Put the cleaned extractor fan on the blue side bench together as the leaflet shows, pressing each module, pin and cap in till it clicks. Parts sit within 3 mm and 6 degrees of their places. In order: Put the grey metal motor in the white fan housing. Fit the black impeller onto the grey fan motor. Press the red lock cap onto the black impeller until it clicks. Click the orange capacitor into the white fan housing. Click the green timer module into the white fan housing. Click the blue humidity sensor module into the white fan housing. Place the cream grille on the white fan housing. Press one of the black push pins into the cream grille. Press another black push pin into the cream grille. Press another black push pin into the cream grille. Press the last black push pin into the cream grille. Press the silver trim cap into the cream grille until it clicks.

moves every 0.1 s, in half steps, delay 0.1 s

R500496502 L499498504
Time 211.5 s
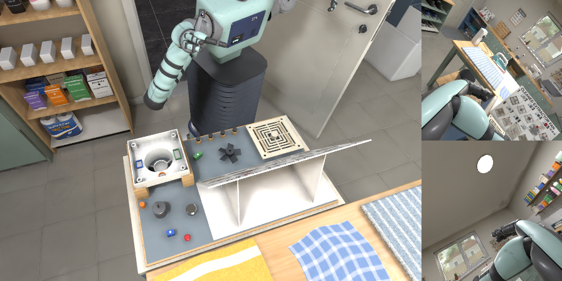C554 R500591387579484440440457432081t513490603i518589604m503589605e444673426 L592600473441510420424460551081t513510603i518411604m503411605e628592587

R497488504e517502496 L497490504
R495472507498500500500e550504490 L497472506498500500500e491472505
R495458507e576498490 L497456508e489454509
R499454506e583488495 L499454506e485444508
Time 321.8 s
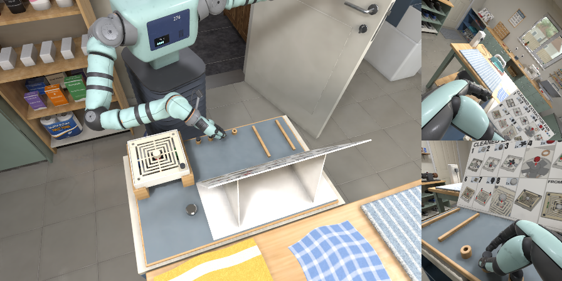C554 R509684393563571533546501411003t513529605i513554606m505536562e398668396 L593590473441510420424460551081t513510603i518411604m503411605e567629562

R496480501t501513496i502487496m500500497
R494464499m500500497
R485446490500502500500t501511497i501490497
R472436480500506500500t500507498i500493498m500500497
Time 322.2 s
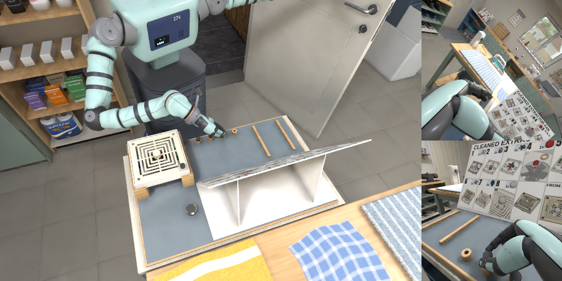C554 R509681393563570533546501411002t513530605i513553605m505536558e398667395 L593590473441510420424460551081t513510603i518411604m503411605e567629562

R456432466500508500500t500506498i500494498
R442432452500510500500t501507498m500501498
R435440443500510500500t501509498i501492498
R431448439500512500500t501510497i501491498m500501499
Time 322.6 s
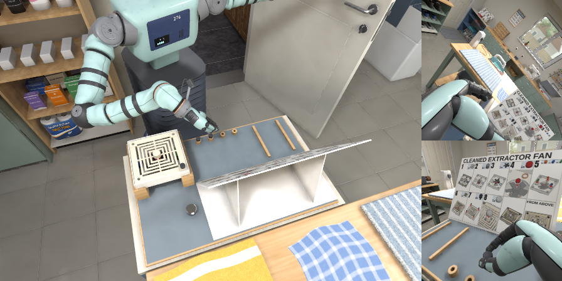C554 R501667386565571529541501409003t512529605i513553605m505537555e391657391 L593590473441510420424460551081t513510603i518411604m503411605e567629562

R430454436500514500500t501508497i501492498m500501499
R428460434498514500500t501507498i501493498
R426464432498514500500t501506498i501494498
R426468432500514500500m500499501
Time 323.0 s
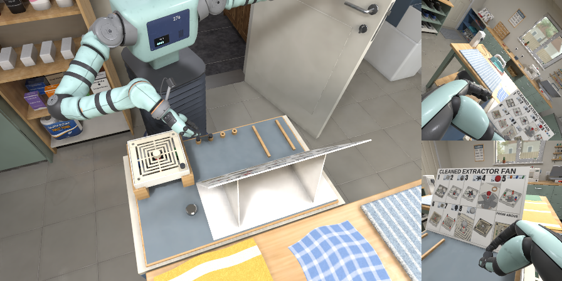C554 R486657372567571523532500405003t513530605i513553605m505538554e377647391 L593590473441510420424460551081t513510603i518411604m503411605e567629562

R424474434500514500500
R424478434500512500500
R422484433500512500500
R422490431500512500500i501493498
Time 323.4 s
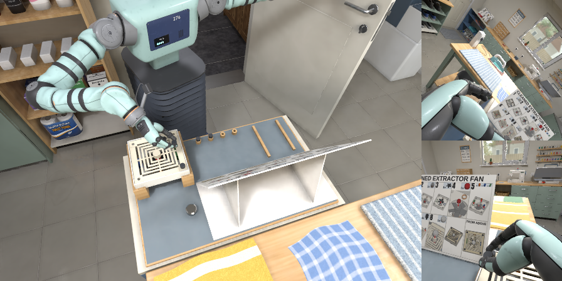C554 R469651356569570516522500403003t513530605i513553605m505537555e364638395 L593590473441510420424460551081t513510603i518411604m503411605e567629562

R422498433500512500500
R421508437500512500500t501508498i501492498
R430526447498510502500t501509497i502491498m500501499
R443540458498508502500t501511497i502490497
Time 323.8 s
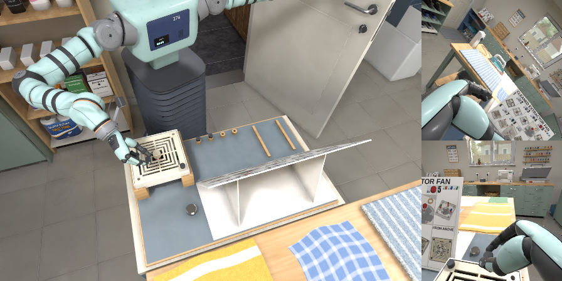C554 R452651341570570510514501401003t513530605i513553605m505537555e356632400 L593590473441510420424460551081t513510603i518411604m503411605e567629562

R465542475t501512496i502489496m500501498
R485534490500502500500t501513496i501488496
R496518499t501511497i501490497
Rt501507498i501494498
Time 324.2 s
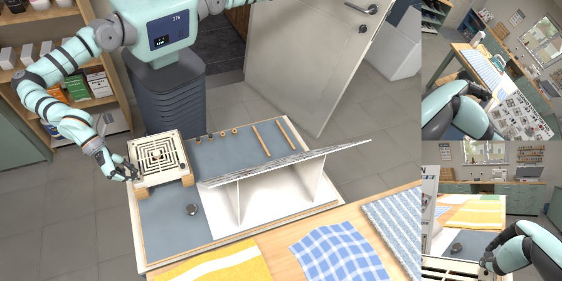C554 R444661335570571507510500401002t513530604i513552605m505538553e353636402 L593590473441510420424460551081t513510603i518411604m503411605e567629562

Rt501505499i501495499m500499501
Rt501505498m500499502
hold
R499498504498500500500
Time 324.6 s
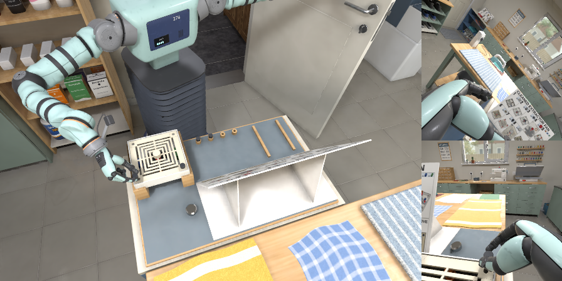C554 R444661335570571507510500401003t513530605i513553605m506537554e353635402 L593590473441510420424460551081t513510603i518411604m503411605e567629562

R501500506496500498500
R501500508494500497500
R501500508496500498500
R501504506498500498500
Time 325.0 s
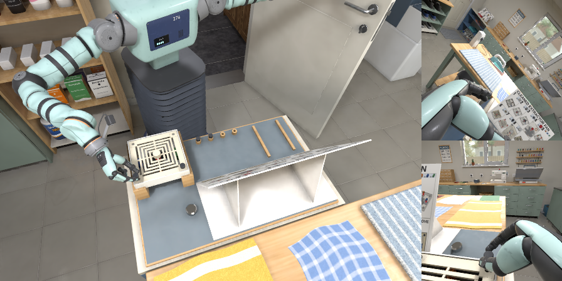C554 R445661336571570505510497401003t513530604i513553605m506537555e353636403 L593590473441510420424460551081t513510603i518411604m503411605e567629562

R500510502
R498514502
R498514502
R498512502
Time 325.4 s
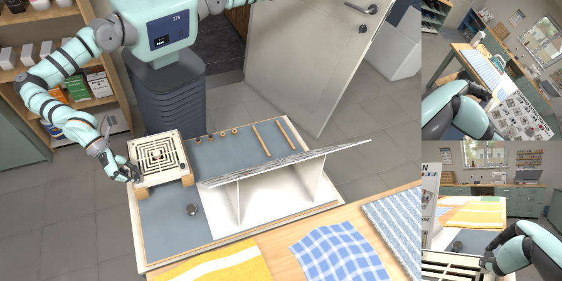C554 R445664336572570505510496401002t513530604i513553605m506537555e353639403 L593590473441510420424460551081t513510603i518411604m503411605e567629562

R498512502i500493498m500500501
R498512500t500506499i501492498
R498510500t499503499i500498499
R498512502t499503499
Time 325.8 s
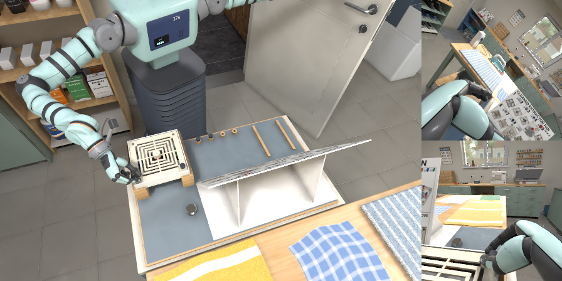C554 R445667336572570505510497401000t515534604i514548604m506537555e353640404 L593590473441510420424460551081t513510603i518411604m503411605e567629562

R498510502t498504499i500499500m500500499
Rt497504498i500497499
Rt497505499i500495499m500501498
R498500500t497506498i500494498
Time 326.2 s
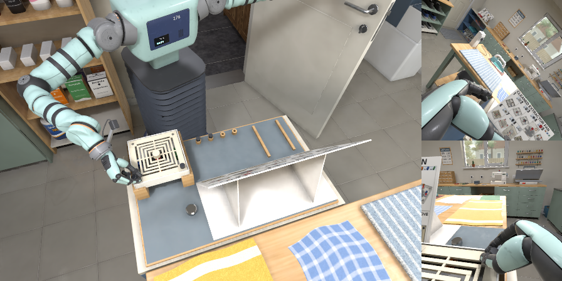C554 R445668337572569504510496401000t516535603i514548604m506537555e353641404 L593590473441510420424460551081t513510603i518411604m503411605e567629562

R498494500t498507498i501493498
R498492500m500500499
Rt498507497i501493498
Rt499507497
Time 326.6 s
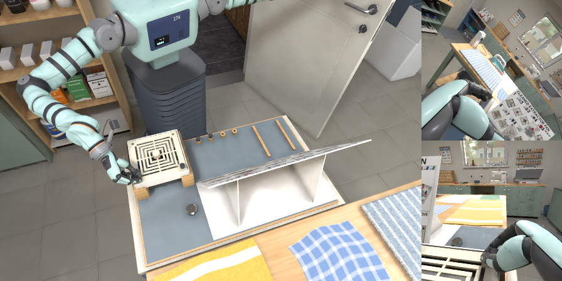C554 R446667336572570505510497401000t515537603i514546604m506538553e353640403 L593590473441510420424460551081t513510603i518411604m503411605e567629562

hold
R496496501i501494498
R498496502498500504500t500505498i501495498
R500496502495500509500t499496502i499503502m500499510
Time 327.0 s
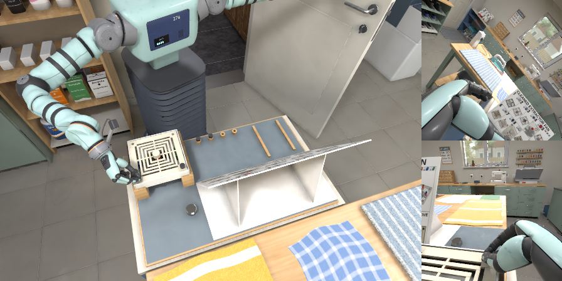C554 R445667336572570505510497401000t514537602i514546604m506538553e353640404 L593590473441510420424460551081t513510603i518411604m503411605e567629562

R498498502500500498500t499499502i500500502
R498498502i500499501
R498498502502500496500i501494500
Rt500502499i501495498
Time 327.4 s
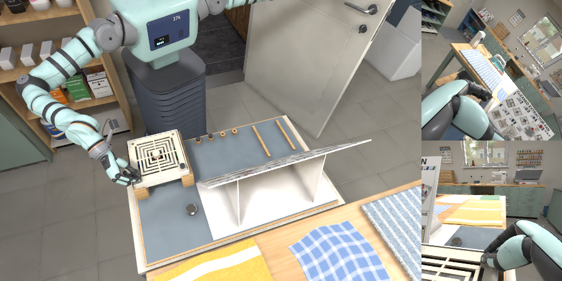C554 R445667336571570504510496401000t513536604i514547606m506537562e353640404 L593590473441510420424460551081t513510603i518411604m503411605e567629562

Rt500507497i501490497m500500498
R500496502t500508497m500500497
R498490502t500506498i501494498
R498482500m500500497
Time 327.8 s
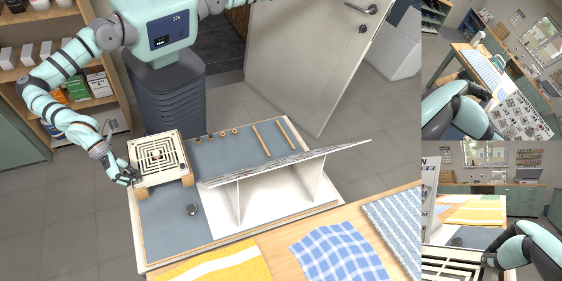C554 R445667336571570505510497401000t513536604i514544606m506537561e353640404 L593590473441510420424460551081t513510603i518411604m503411605e567629562

R498476502t500506498i501493497m500500497
R496474501500498498500i501494498
R490478499503490490500t500498500i500501500m500500501
R483484494506482485500t500487501i499512501m500500504
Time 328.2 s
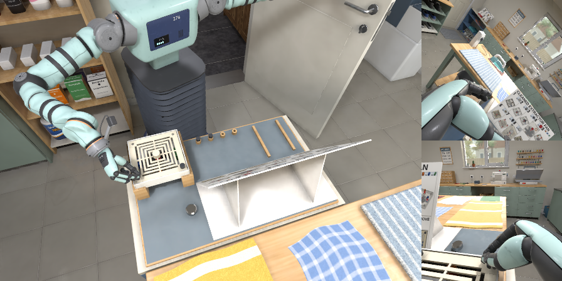C554 R445663336572569505511497401000t513536604i514544605m506537557e352637403 L593590473441510420424460551081t513510603i518411604m503411605e567629562

R475490489508480483500t500481500i499517500m500500505
R474494486509480481500t500483500i499516500
R479498491507480481500
R485498494504482484500
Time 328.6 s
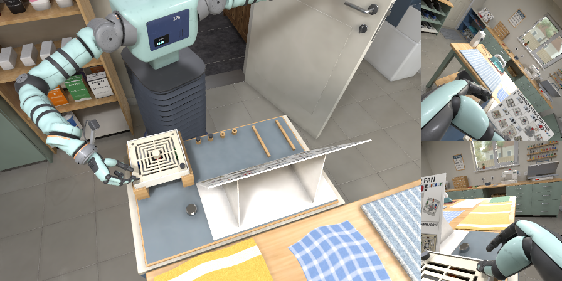C554 R440660334579558521526500403017t513519605i513560606m506537562e353644404 L593590473441510420424460551081t513510603i518411604m503411605e567629562

hold
hold
R498496504500500498500
hold
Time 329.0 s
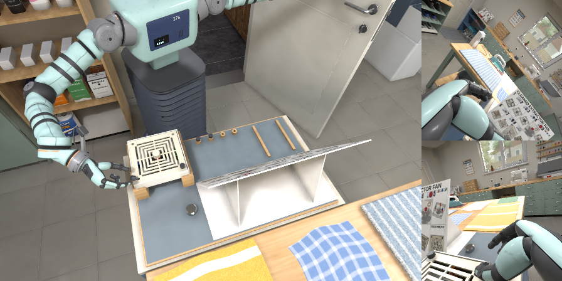C554 R439660334580554527532500405021t513516604i513563606m506537562e355647404 L593590473441510420424460551081t513510603i518411604m503411605e567629562

hold
R499504504500508502500
R499512506499516504500
R499514508499518506500
